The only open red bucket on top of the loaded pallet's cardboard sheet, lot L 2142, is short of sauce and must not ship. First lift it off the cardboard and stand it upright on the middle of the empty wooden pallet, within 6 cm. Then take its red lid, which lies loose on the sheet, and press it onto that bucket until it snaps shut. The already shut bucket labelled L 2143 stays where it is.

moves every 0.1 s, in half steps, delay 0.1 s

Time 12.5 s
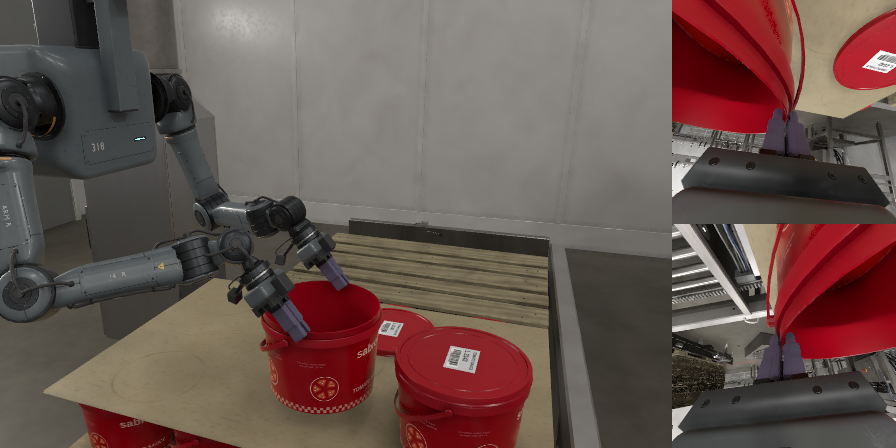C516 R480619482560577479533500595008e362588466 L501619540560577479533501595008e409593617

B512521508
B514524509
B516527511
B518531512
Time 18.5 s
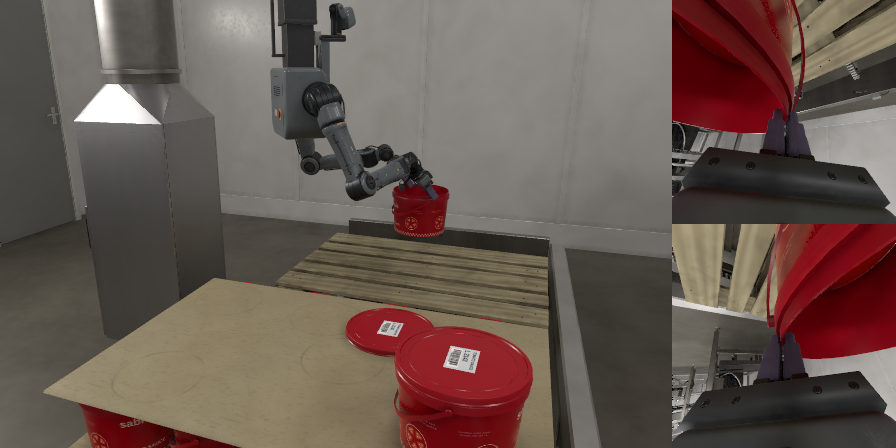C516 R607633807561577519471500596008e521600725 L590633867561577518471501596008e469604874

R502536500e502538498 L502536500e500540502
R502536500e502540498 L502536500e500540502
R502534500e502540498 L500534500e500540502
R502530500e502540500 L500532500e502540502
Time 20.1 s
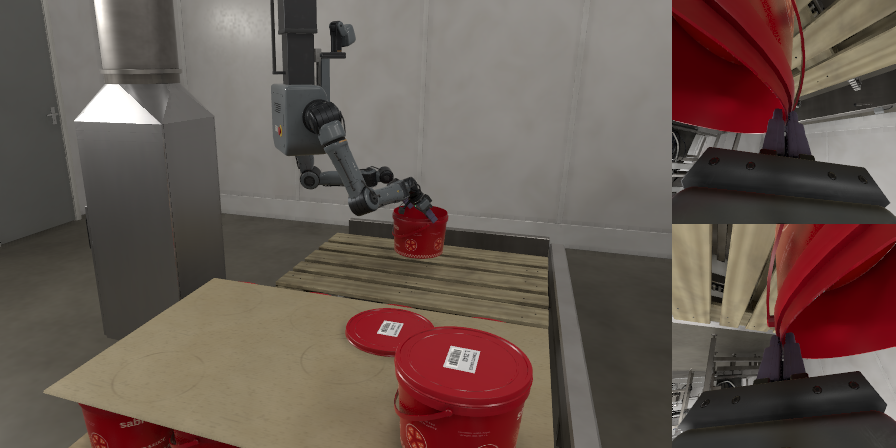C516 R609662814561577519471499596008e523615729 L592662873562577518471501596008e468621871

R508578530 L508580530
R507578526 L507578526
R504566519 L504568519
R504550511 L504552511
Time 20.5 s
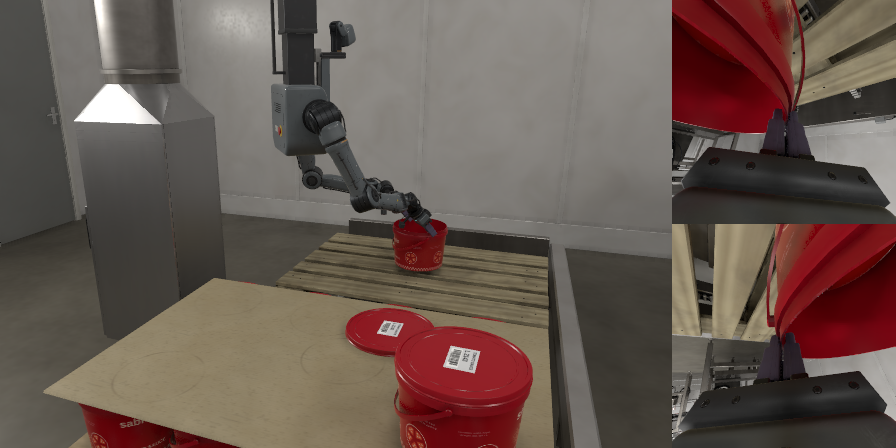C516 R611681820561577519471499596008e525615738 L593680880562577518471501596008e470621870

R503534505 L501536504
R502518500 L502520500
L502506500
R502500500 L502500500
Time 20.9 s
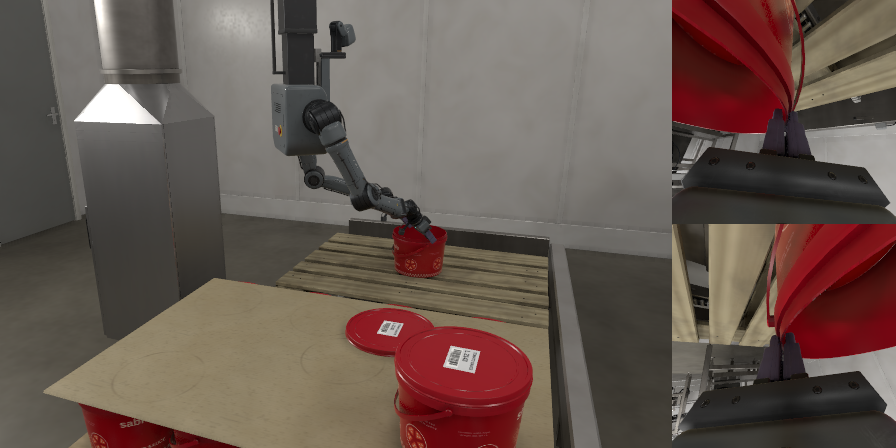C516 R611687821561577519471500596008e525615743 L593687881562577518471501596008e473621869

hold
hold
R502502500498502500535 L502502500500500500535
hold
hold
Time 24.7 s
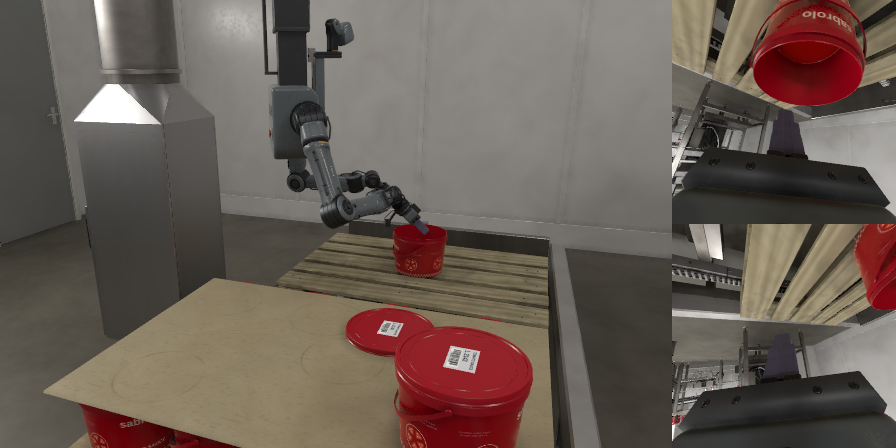C516 R588655751569572510486500599000e495611674 L577655830570571509486501599000e455622854

B473445448
B473441446
B475437445
B477435444
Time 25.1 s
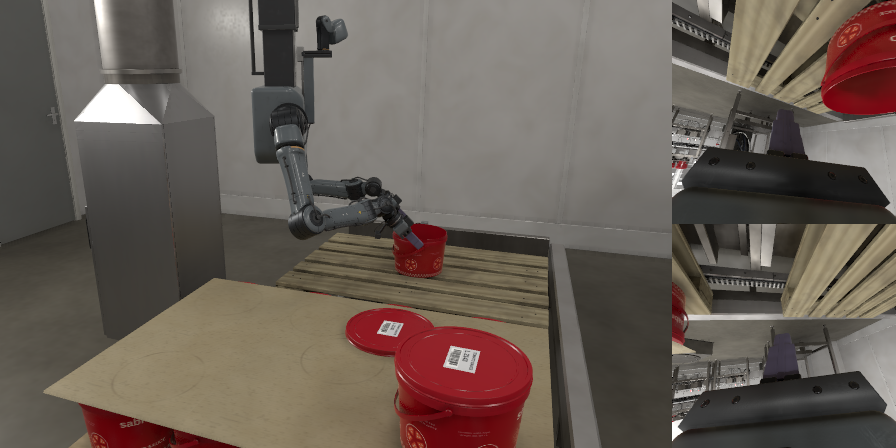C516 R574655704570572499501500600000e469611643 L576654784570571498502501600000e458622827

B479435443
B480435443
B481436445
B481438448
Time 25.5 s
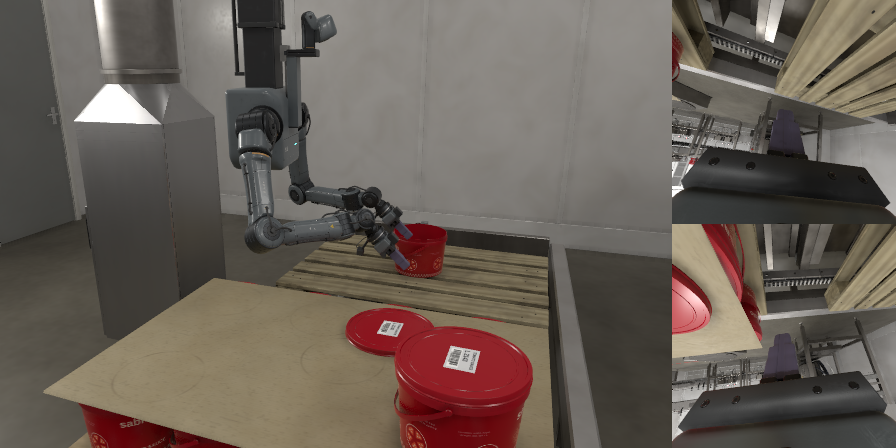C516 R550655647568572485521500598000e431611605 L567655725569571484521501598000e461622787

B482442450
B483446453
B485451457
B487456462
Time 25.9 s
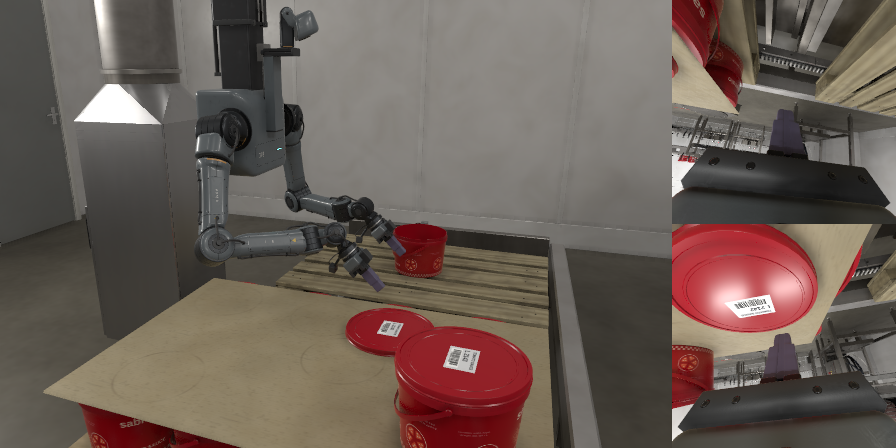C516 R527655611566572476534500594000e408611588 L555655686566571475535501594000e459622766

B489461467
B491467472
B493474478
B495482484
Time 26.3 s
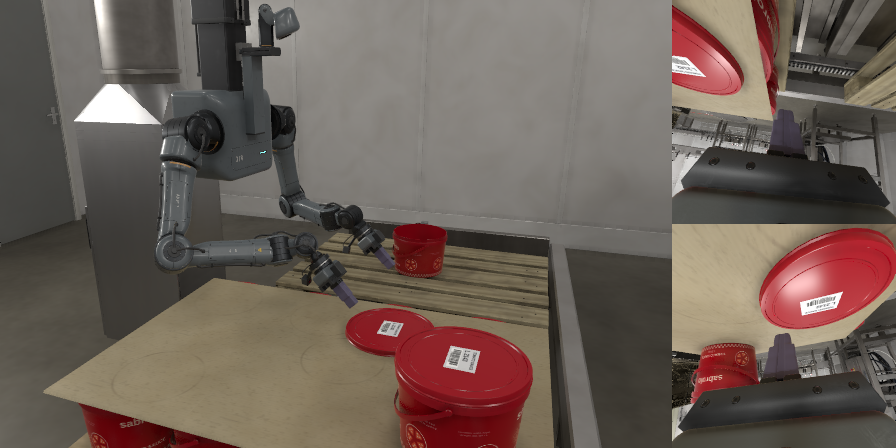C516 R506655585563572469544500590000e386611575 L542655657563571468544501590000e455622746

B497489491
hold
hold
hold
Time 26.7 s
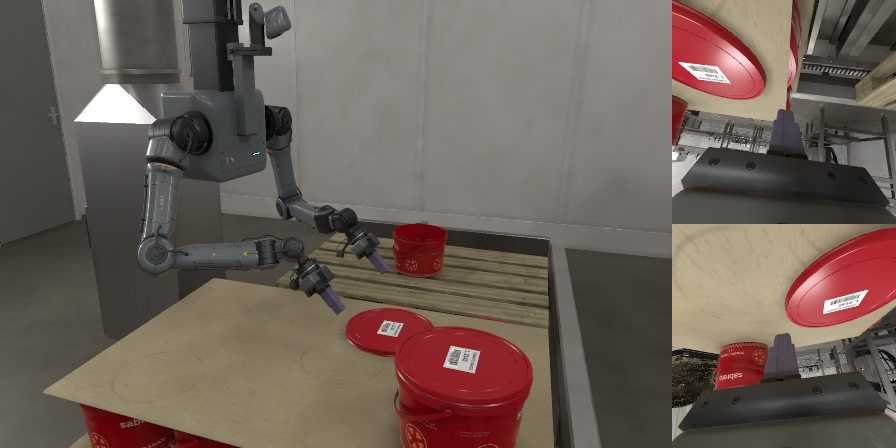C516 R499655578562572467547500588000e379611572 L537655648562571466547501588000e453622741

hold
hold
hold
hold
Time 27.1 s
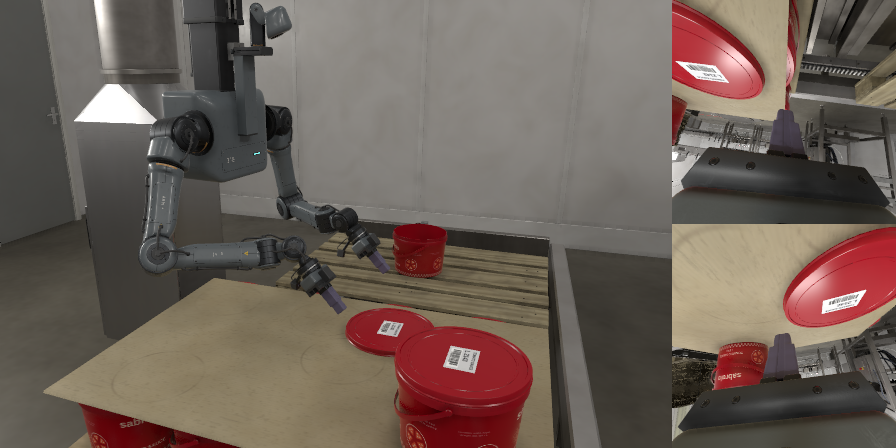C516 R500655578562572467547500588000e379611572 L538655649562571466547501588000e453622741

R502502498 L502502498
R513514486 L513514486502500500500
R526526473500502498500 L528526471502502498500
R541536461 L544538456
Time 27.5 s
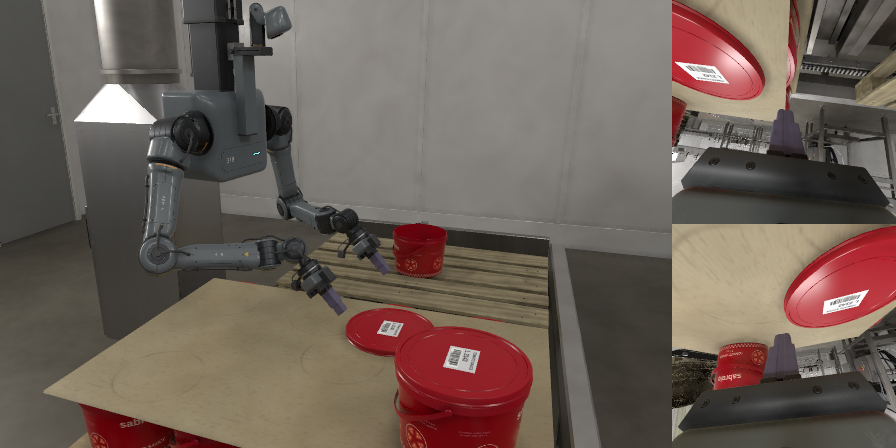C516 R501657576562572467547500588000e381612573 L539657647562571466547500588000e455622737

R548546455498502500500 L552548447500502500500
R548554453498502500500 L552554447500502500500
R545558458 L548558453
R535558468 L538560465
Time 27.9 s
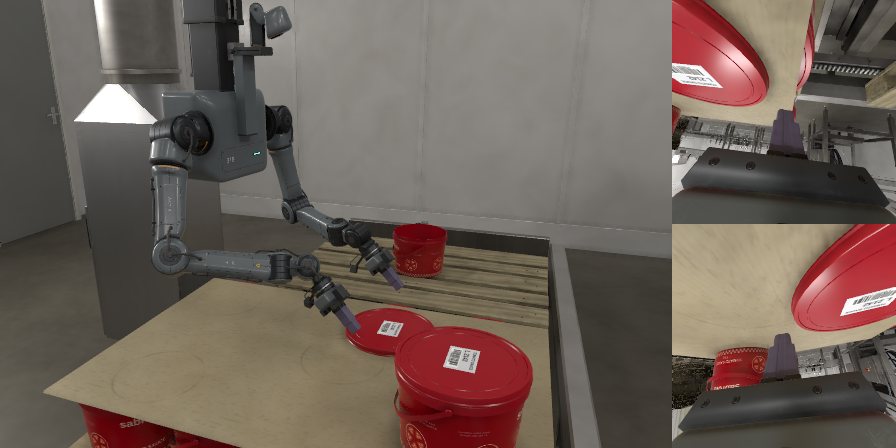C516 R512668566562571465549500587000e391614577 L551668635562571466549500587000e462622723

R527552477500502500500 L527554477500502500500
R517542487 L517542487
R511528494 L511528494
R503514496 L505514497
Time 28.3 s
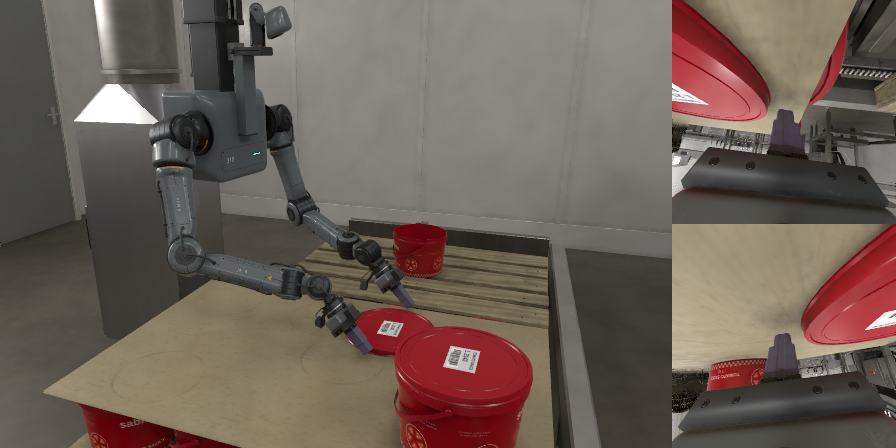C516 R517678562561571465549500587000e396614579 L556678631562571465549500587000e465620717

L500504498
R500500500
hold
R502500502 L500500500
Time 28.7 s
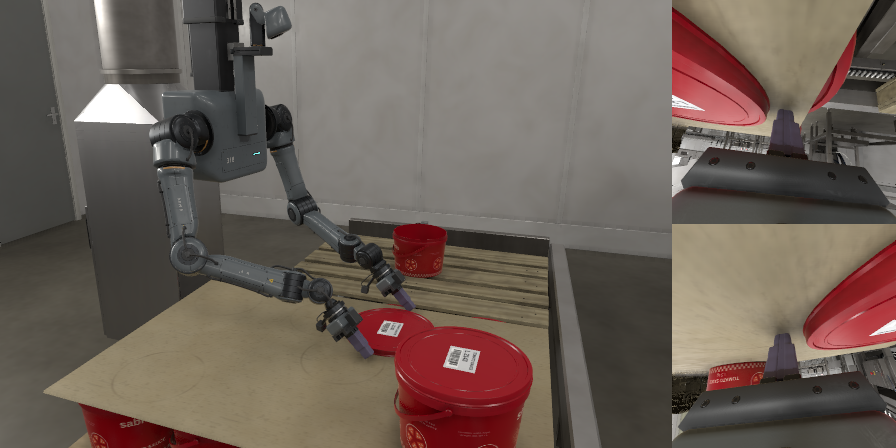C516 R518680562561571465549500587000e398614579 L557680630561571465549500587000e466620716

R508500512 L496500491
R516500524 L492500480
R518498524e517498506 L490498478
R512498519 L490498480
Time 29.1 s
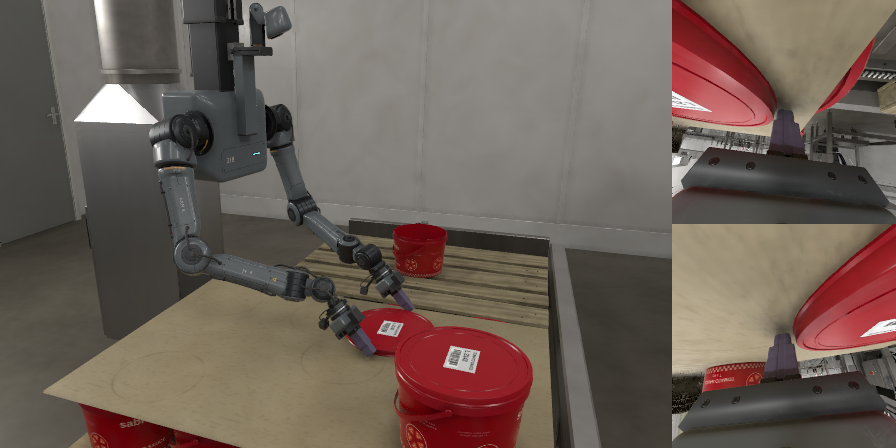C516 R520680565561571465549500587000e399615581 L556680628561571465549500587000e466620714

R506490511 L492490488
R504478511500498500500 L492480490
R504458511498498502500 L494470491493502503500
R504438509493498503500 L494462489489502506500
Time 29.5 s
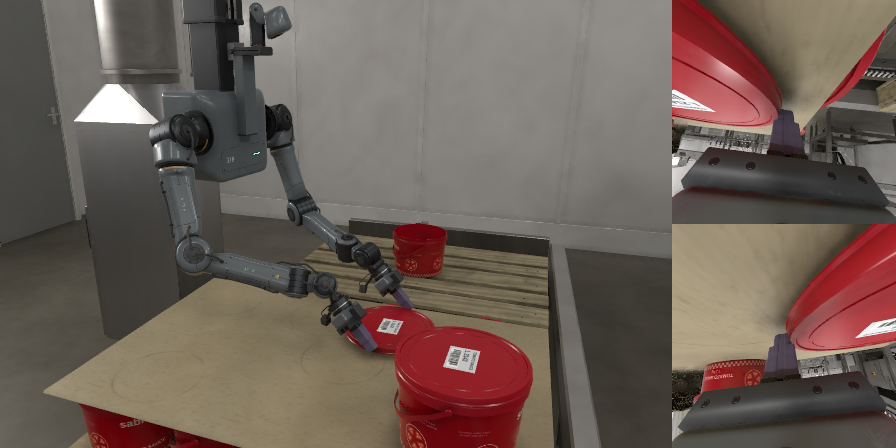C516 R520677566560571463550502586000e401614580 L555677627562571466549500587000e466620713

R505420507486496507500 L493462486482502509500
R505408507480496510500 L491466484477502514500
R506404509477498514500 L489468482474502515500
R506406511477498514500 L490468480472502515500
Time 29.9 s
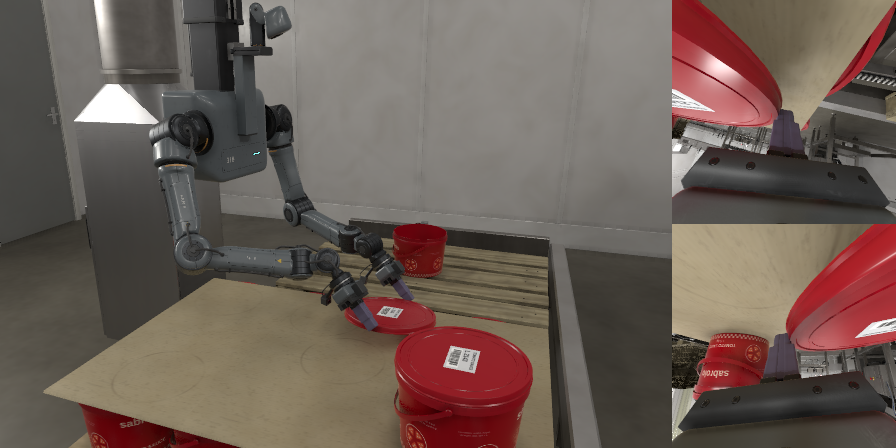C516 R520659565555570454549517585000e401611575 L554670625557570457548515587000e462621715

R505420513482498511500 L490472480475502513500
R505440513486498507500 L489478482482502511500
R504468511491498504500 L491484486489502506500
hold
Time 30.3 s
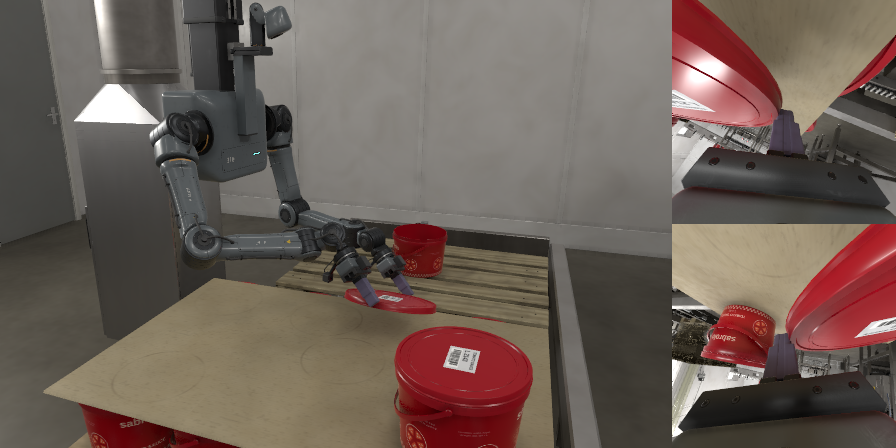C516 R521643566550567445547532582000e409603567 L554665624551568447545531584000e458622713

R502500511
hold
hold
hold
B501503502
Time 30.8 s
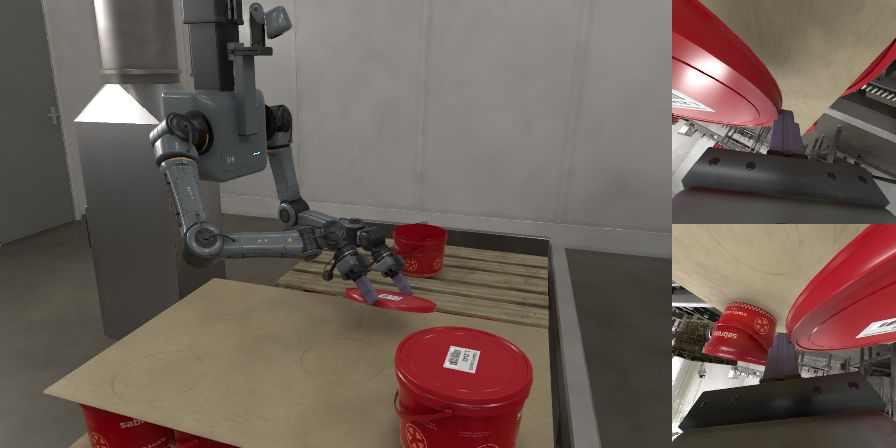C516 R521642566549567444548534581000e410602566 L553665624551567447546531583000e458622713

B502509507
B504517513
B505524518
B506530523
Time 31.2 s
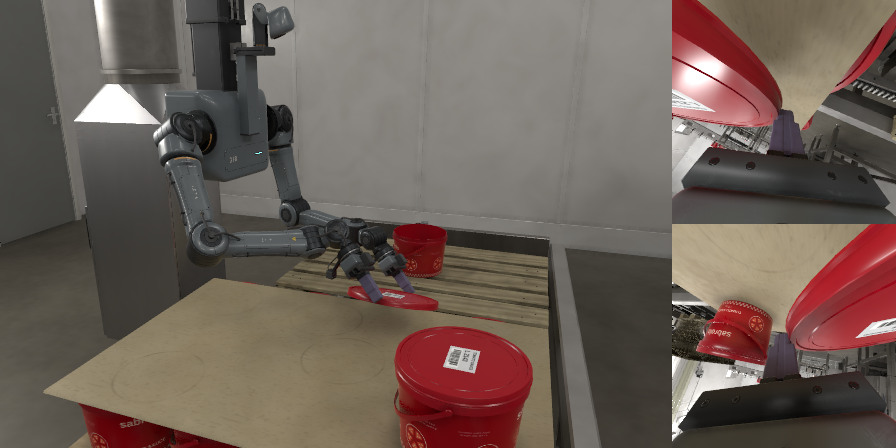C516 R527642573551566445545534583000e419602571 L558665631552567448543532584000e461622720

B507536527
B509542531
B510547536
B510552540
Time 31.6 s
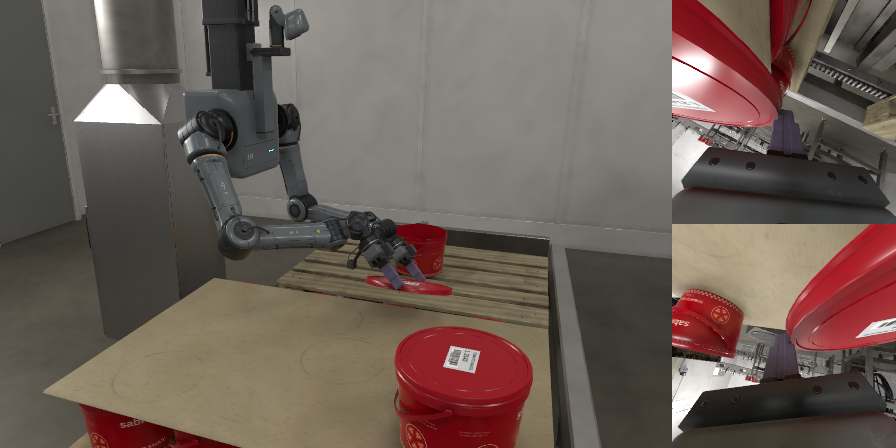C516 R544642594555566449539534586000e434602583 L570665654556567452537532587000e466622734

B510557543
B511560545
B512563548
B512566550
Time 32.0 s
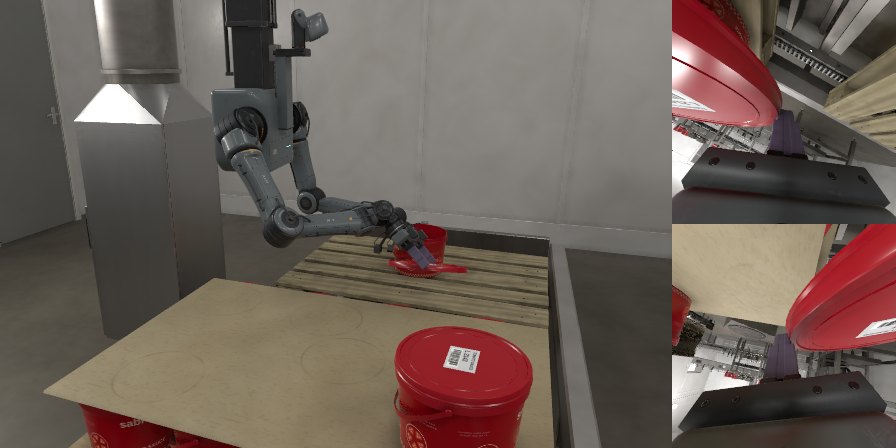C516 R569642634561567457527534590000e462602608 L587665697562567460525532592000e473622762

B512567551
B513568552
B513569552
B512568552
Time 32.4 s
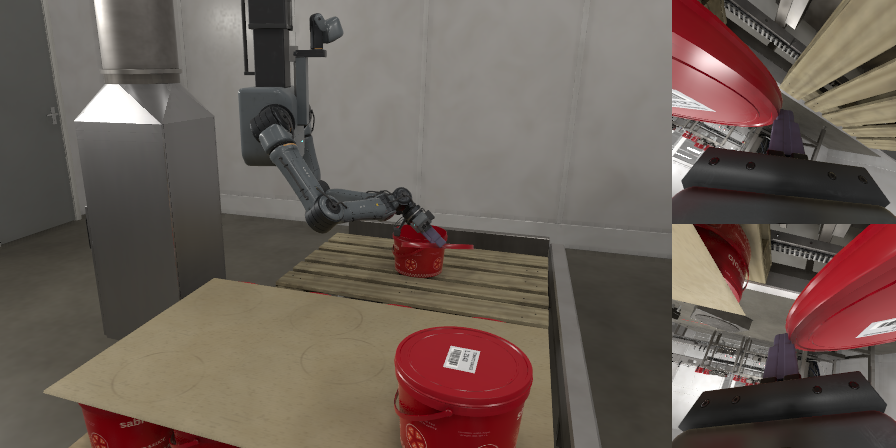C516 R592642685567567467512534593000e490602642 L600665751568567470510532594000e477622796

B512567551
B512565549
B512562547
B511559545
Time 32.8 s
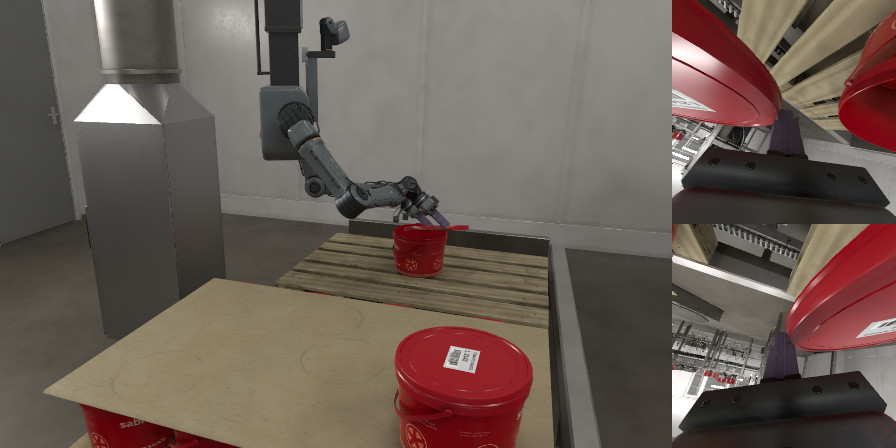C516 R607642740571567478498534594000e513602681 L604665806572567481495532595000e475622831

R496502507 B510555542
B510551539
B509546535
B508540530
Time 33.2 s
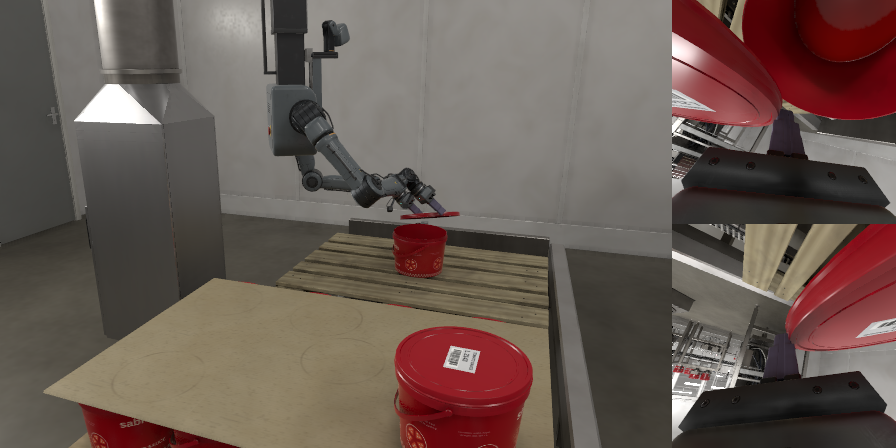C516 R612642791574567489484534593000e529602723 L599665856573567492481532593000e468622865

B507534526
B506527521
B501515516
B497505511
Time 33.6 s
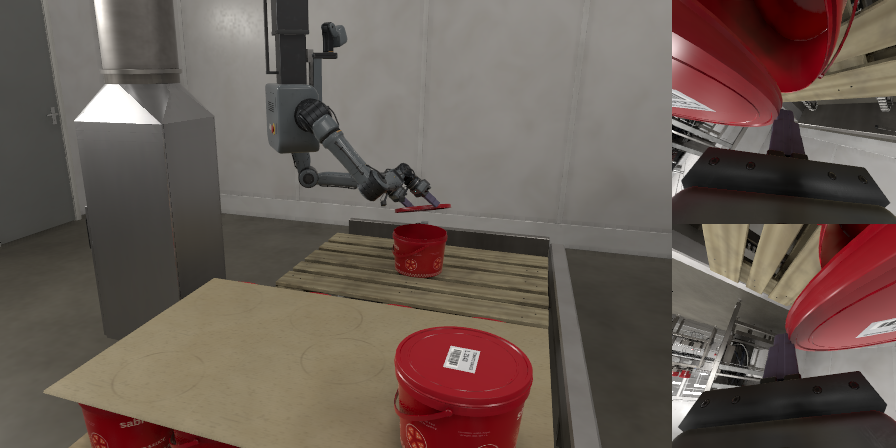C516 R612642816574567494477533591000e533602738 L595665880574567497475531591000e464622877

B496500506
hold
hold
hold
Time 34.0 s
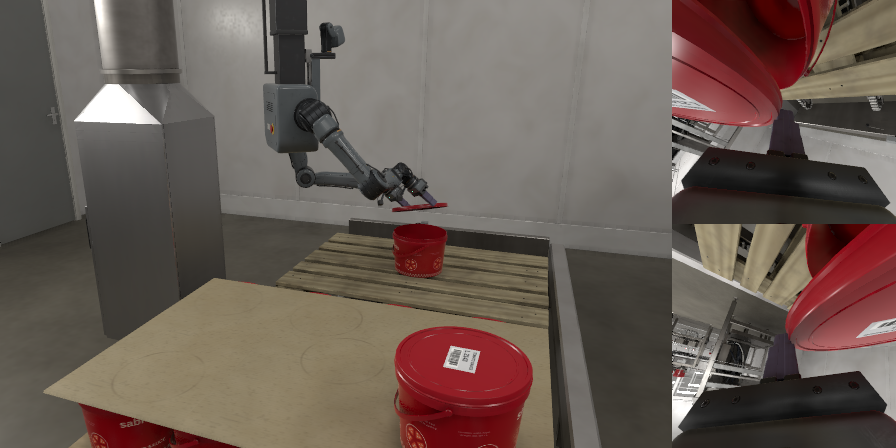C516 R610642819574567495475534591000e533602741 L591665882574568499473532591000e461622878

hold
hold
hold
hold
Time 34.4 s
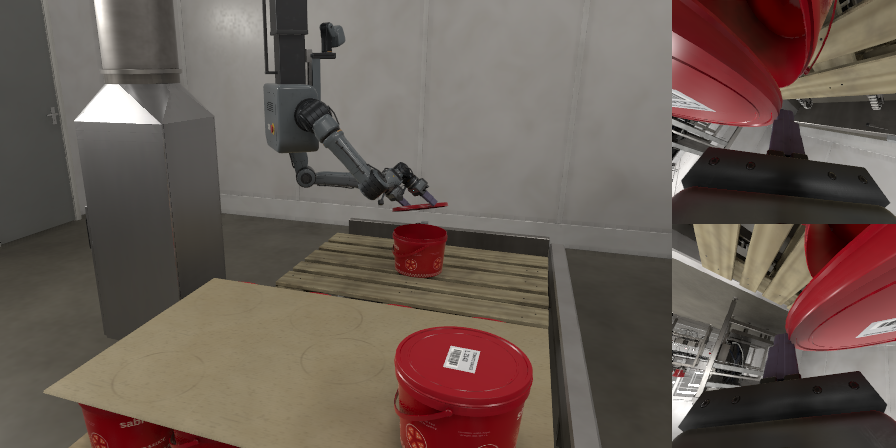C516 R610642819575567496475534591000e533602741 L592665883574567499473532591000e461622878

hold
hold
R494504509504496501500
R496520507509496504500 L504498491504502501500
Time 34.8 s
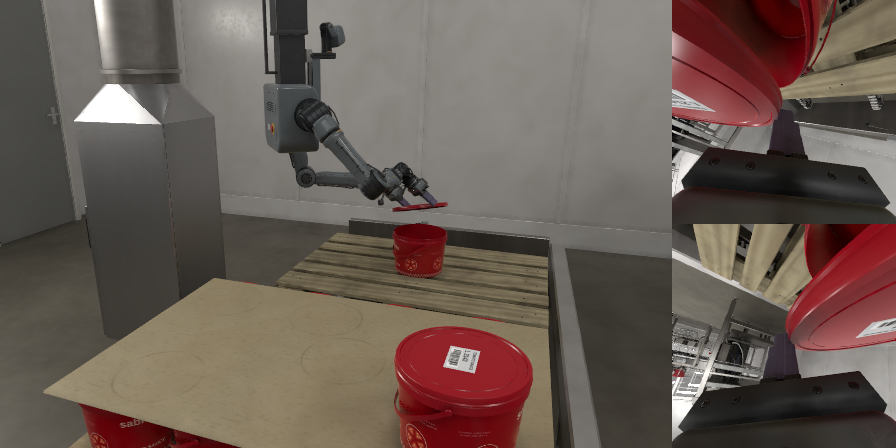C516 R610642820575567496475534591000e533602741 L592665883574567499473532591000e461622878

R499538504515498505500 L506500493512502502500
R500554502521498506500 L505500495520504504500
R502566502525498507500 L507502493524504505500
R502570502527498508500 L508504491524502505500
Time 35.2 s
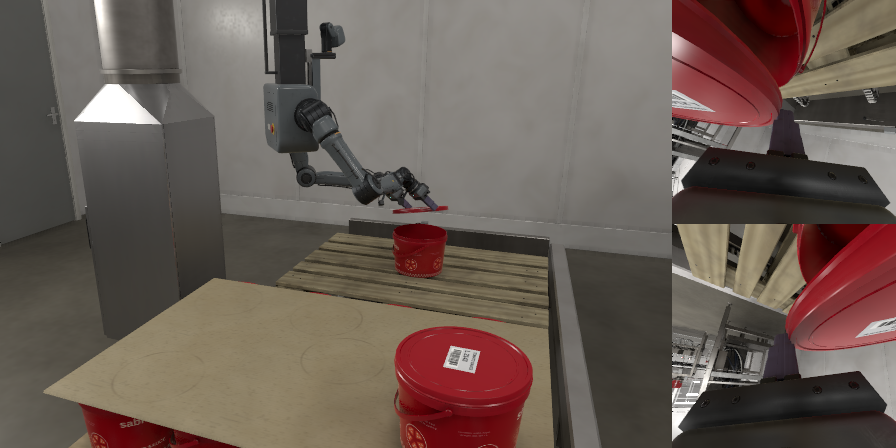C516 R612651818572569504474522594000e522610741 L592666884571570507472519594000e463621881

R501568504527498508500 L508502491524502505500
R499558506525498507500 L508502489519502506500
R496544507519496506500 L506502489514502503500
R496524509511496504500 L504500489508502502500
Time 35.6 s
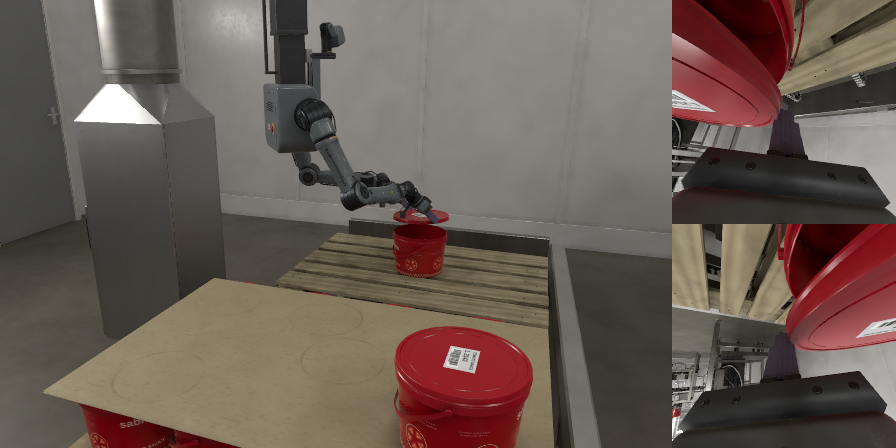C516 R613664817569571515474506596000e515614742 L593667884568571517472503596000e467620884

hold
R496500511504498501500
hold
hold
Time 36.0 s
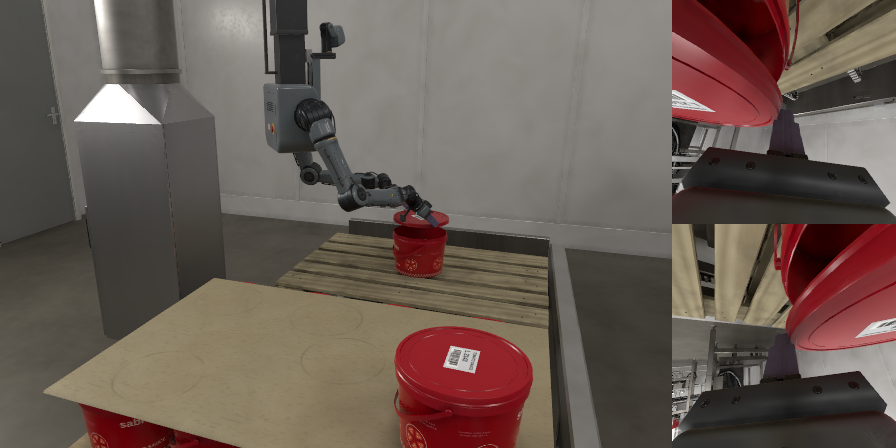C516 R613667817568571518473501596000e513615743 L594667884567571520472499596000e468619884

R496524509502498502500 L502520490
R498548512501498504500 L504544491497502504500
R498558512503498507500 L504556491497502505500
R498556512503498507500 L504554491499502504500
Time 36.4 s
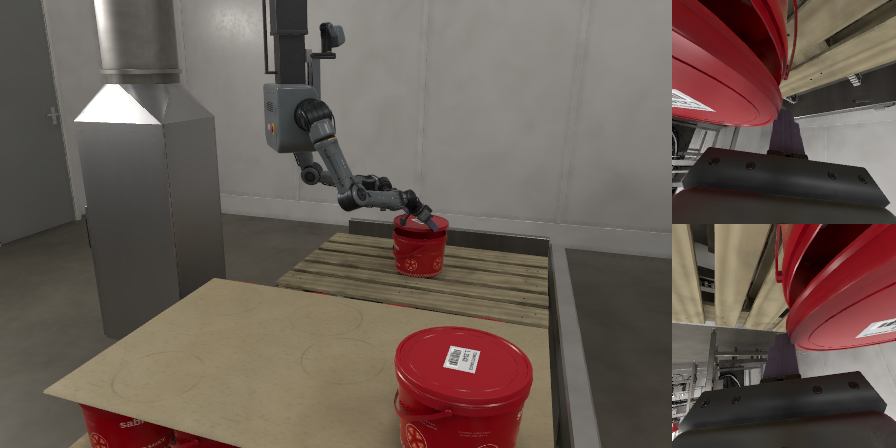C516 R613674817567572518474501596000e513615745 L594674885566572520472499596000e469619883

R496542511 L504540491
R494524509 L502522490
R492512509 L498512487
R488510508 L495510487
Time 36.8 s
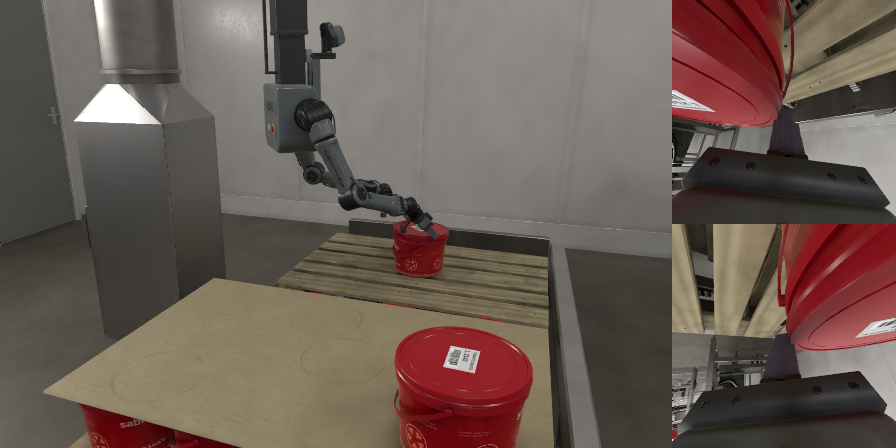C516 R613682817565574518474500596000e513616748 L594681885565573520472498596000e472618882

R486510507503496496500e497500493 L492508488498502498500
R488510508503496495500e496500491 L492510488499502494500
R490510508503498495500 L497512487499502494500
R490514508503498496500 L498514487499502496500
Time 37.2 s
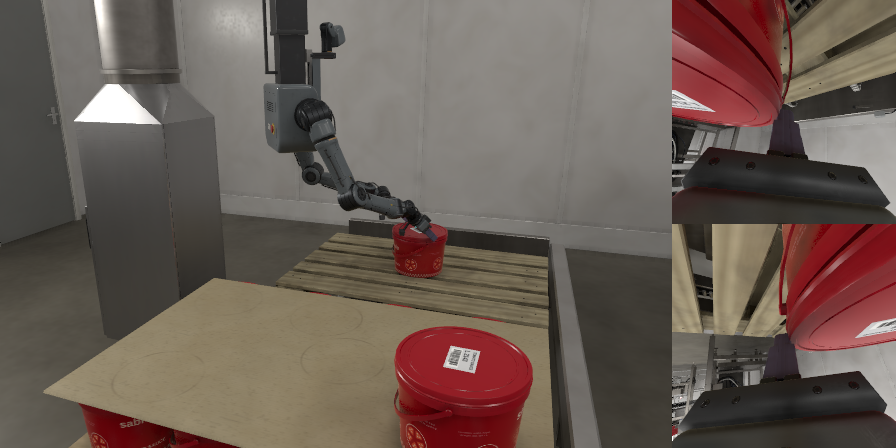C516 R612684817568571519473500596000e513616747 L592684884567571521472498596000e470619882

R494510509 L500508488
R494512509 L500508488498502500500
hold
hold
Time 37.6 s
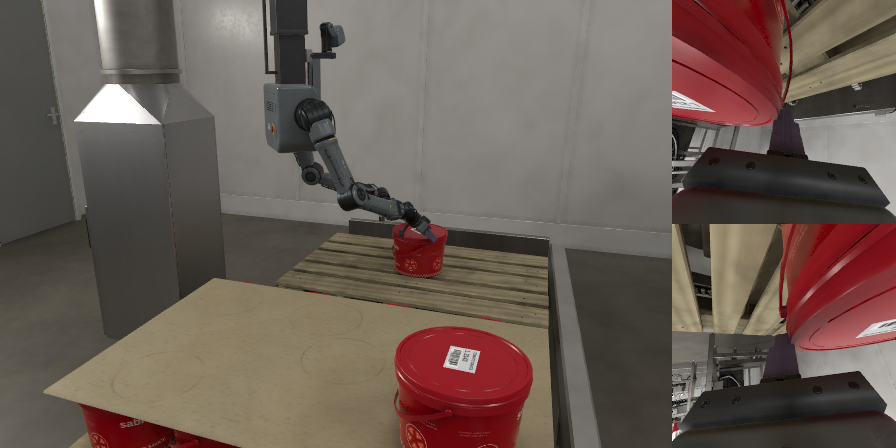C516 R612685817569570519473500596000e512616748 L593684884568570521472499596000e470619881

hold
R497502493 L497504504
R502492482 L495496513
R504472482 L493476513498500500500
R500460500 L500462498498500500500
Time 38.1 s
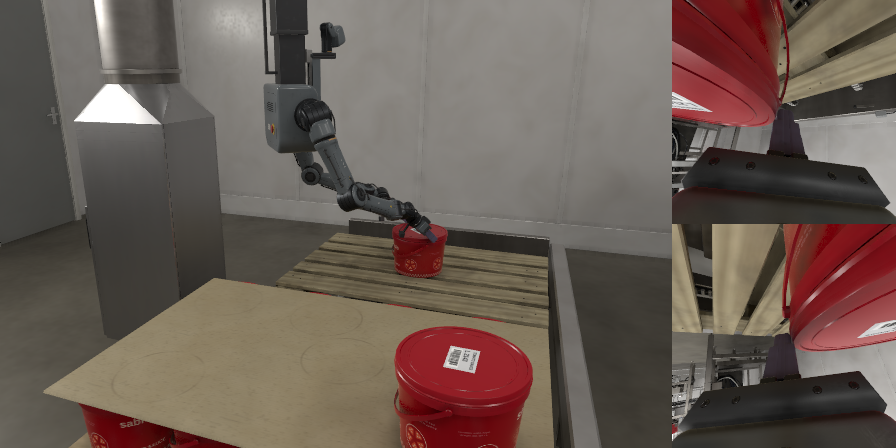C516 R612684815568570520472500596000e512616746 L592684886568570520473499596000e469619882

R492472531 L509470473
R488488551498500500500 L516488452
R489506545 L513506456
R491520527 L506520471
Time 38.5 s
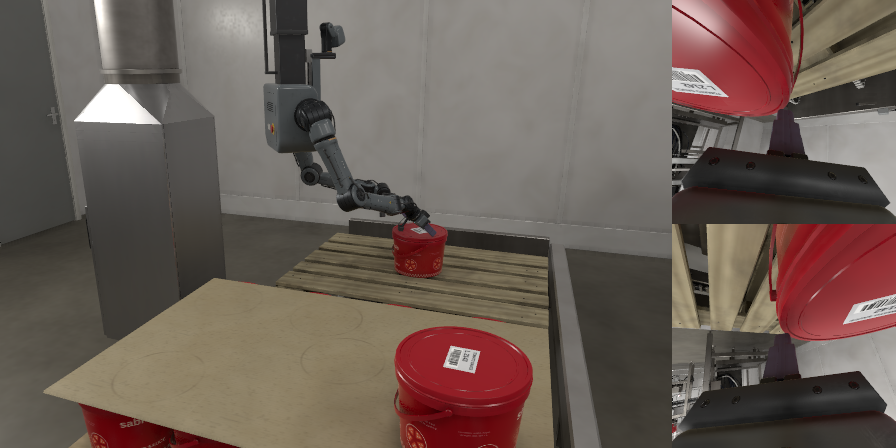C516 R611678821568571520472500596000e512616747 L594678880568570520473500596000e469619881

R489526512 L497528485
R487528502 L491528492
R484538499 L485536495
R477546491 L474546499499500506500
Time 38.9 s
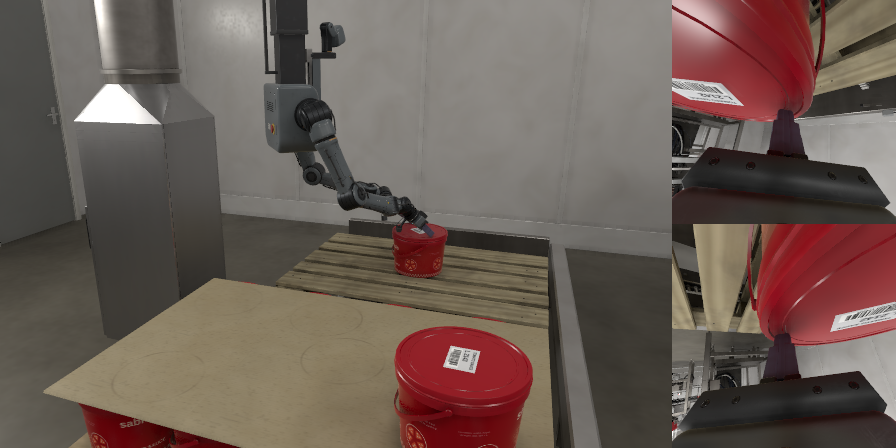C516 R610681825570569520472500596000e512616751 L596681876570569520473500596000e471618877

R470552488 L467552500
R466556485 L464554499
R466556485 L464556499
hold
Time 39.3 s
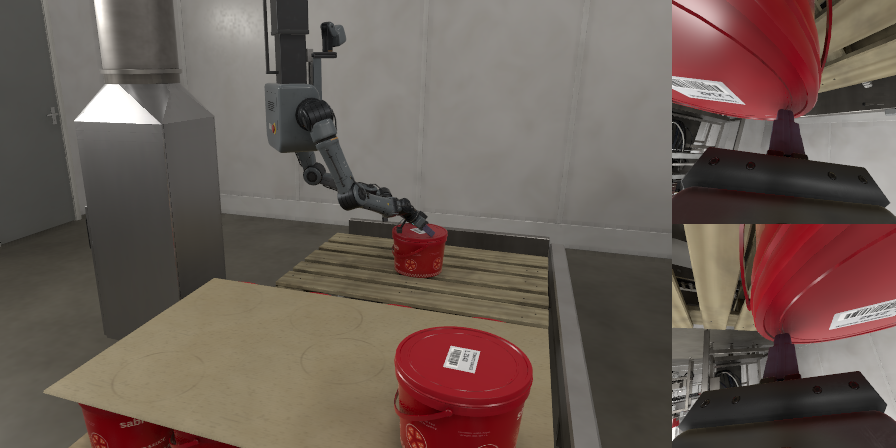C516 R611681826571567521473499596000e511617751 L596681876571567520473501596000e470619877

hold
hold
R478532487 L473530503
R488510487e516494499 L482508509
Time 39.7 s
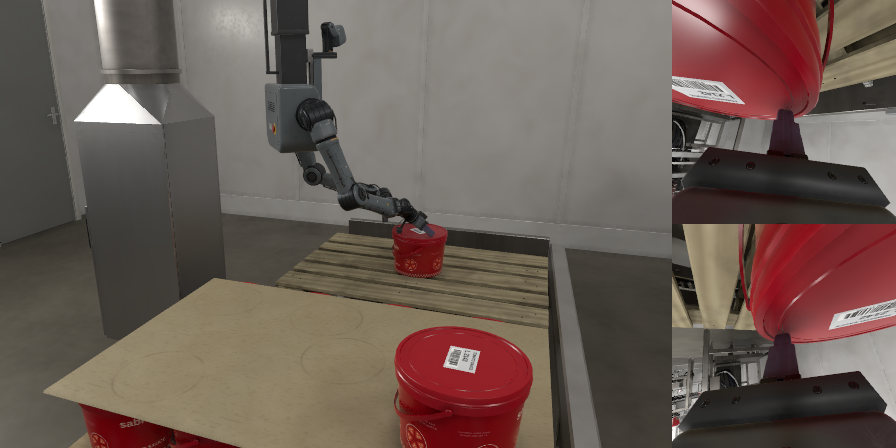C516 R610681825571568521472499596000e511617751 L596681876571568520473501596000e470619877

R497496477496500509500 L485494522
R507486465 L489484534
R517488455 L490488547e483500531
R518500451 L487502553
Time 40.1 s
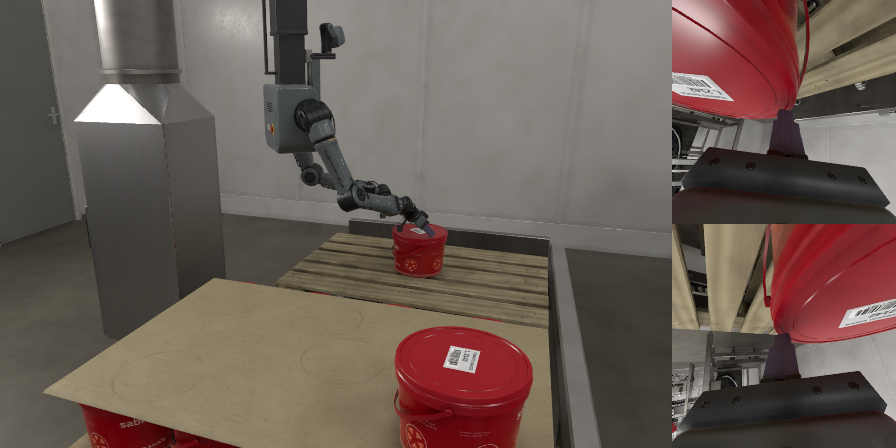C516 R611679818568571520472500596000e513616746 L593679883568571519473500596000e469620882

R509522467 L489522534
R498536491 L495536505
R495528515 L506526483
R494510527 L509510473
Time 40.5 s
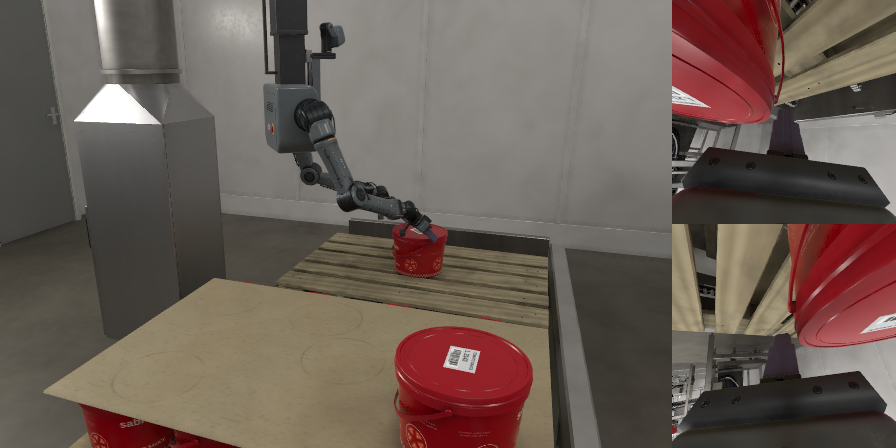C516 R612684815568571520472500596000e512616745 L592684886568571519473500596000e468619883

R496502522 L508502481
R496500511 L503500486
R496498511 L503498486
R496494511 L503494486
